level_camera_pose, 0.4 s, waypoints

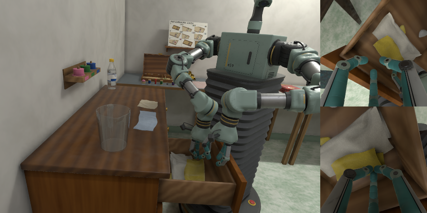R 209 507 758, 0 100 0, 87 0 50, 4, tips 0 -10 147, 9 5 146, -9 5 147. L 242 428 628, -11 99 2, -95 -11 30, 32, tips 0 24 146, 21 -12 146, -20 -12 147. Base. Camera 565, 3 35 94, 100 -7 0
R552627440500600500587500550004t500500500i500500500m500500500 L561607407489599502405489530032t500500500i500500500m500500500 B500500500

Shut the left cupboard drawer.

R552611441500600500587500550006t500499500i501501500m499501501 L582602407461592508410465473032
